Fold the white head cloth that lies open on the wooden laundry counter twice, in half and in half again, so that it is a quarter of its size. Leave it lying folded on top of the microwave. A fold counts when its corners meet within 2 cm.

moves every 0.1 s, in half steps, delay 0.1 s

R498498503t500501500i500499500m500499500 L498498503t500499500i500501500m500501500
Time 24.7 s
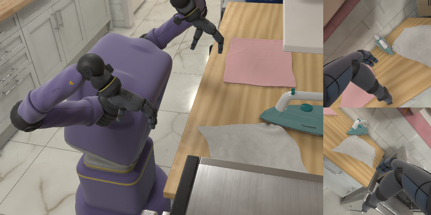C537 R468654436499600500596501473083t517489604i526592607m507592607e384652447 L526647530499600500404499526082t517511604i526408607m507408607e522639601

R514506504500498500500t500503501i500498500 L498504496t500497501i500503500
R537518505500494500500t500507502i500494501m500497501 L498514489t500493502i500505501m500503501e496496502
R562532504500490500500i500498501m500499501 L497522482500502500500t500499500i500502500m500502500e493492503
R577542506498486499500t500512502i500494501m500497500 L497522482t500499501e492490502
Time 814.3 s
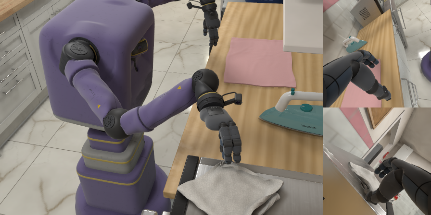C537 R524638383506577436508436424055t517505606i526575606m507575606e454657439 L536671598497599510471489595075t517505606i526414607m507414607e503644680

R499490487
R498490489
R498492492
R499494494
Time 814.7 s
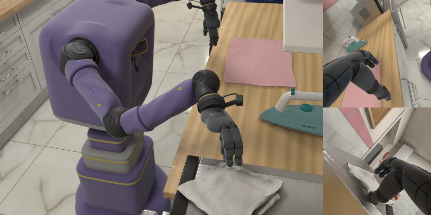C537 R524637380506577436508436424055t517505606i526575606m507575606e454656439 L536671598497599510471489595075t517505606i526414607m507414607e503644680

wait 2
R496498502
hold
R497498501498500499500
R497494501489502498500
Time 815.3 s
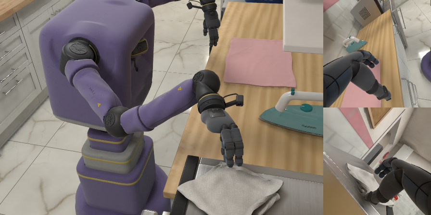C537 R525637380507577436508436424055t517505606i526575606m507575606e454656439 L536671598497599510471489595075t517505606i526414607m507414607e503644680

R498490499482502498500
R498490499478500498500
R497490498473500497500
R496494500472500496500e484510492
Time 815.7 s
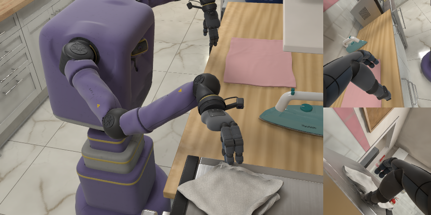C537 R525635379507569428507427432055t517505606i526575606m507575606e453657439 L536671598497599510471489595075t517505606i526414607m507414607e503644680

R496496502470500495500
R497500505472500496500
R497504505475500498500
R498506503484500499500
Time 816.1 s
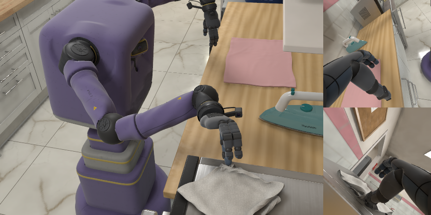C537 R525635379509550414505413451055t517505606i526575606m507575606e448661437 L536671598497599510471489595075t517505606i526414607m507414607e503644680

R497504501
hold
hold
hold
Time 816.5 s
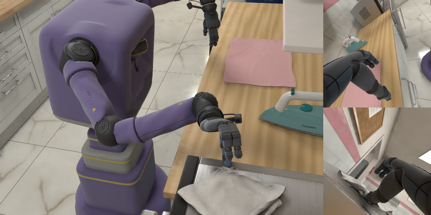C537 R525636379509545411504411455055t517505606i526575606m507575606e447662437 L536671598497599510471489595075t517505606i526414607m507414607e503644680

R496500502
R496504502
R497508501
R497510501
R497510501
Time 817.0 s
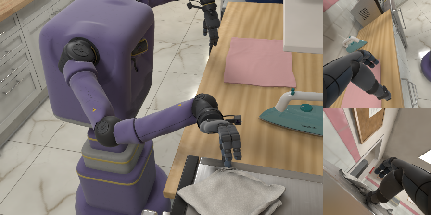C537 R524638380509545411504411455053t517507606i526575606m507575606e447663437 L536671598497599510471489595075t517505606i526414607m507414607e503644680

R498512499
R498512499t499496500
R499512497
Rt499492499
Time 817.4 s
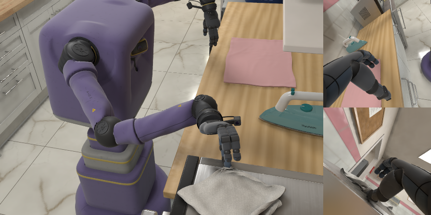C537 R524638380510545411504411455049t517511606i526575606m507575606e446663437 L536671598497599510471489595075t517505606i526414607m507414607e503644680

R498512496t499490499
Rt500488499
Rt500487499
R499512494t499485499
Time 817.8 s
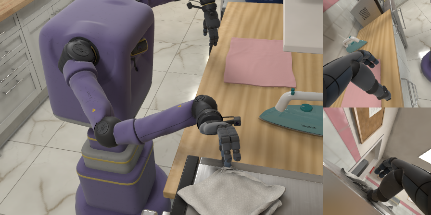C537 R524639380510545411504411455048t517511605i526575606m507575606e447663437 L536671598497599510471489595075t517505606i526414607m507414607e503644680

Rt499484499
R499514497t499484499
Rt499483498
Rt498482498
R498498499500500500500t498481498
R499498497
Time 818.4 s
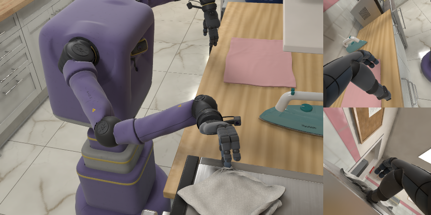C537 R524638380510545411503411455050t518509606i526575606m507575606e447663437 L536671598497599510471489595075t517505606i526414607m507414607e503644680

R498496499499500502500
R499494502t499486497
R499486502t499488497
R499480502t499491497
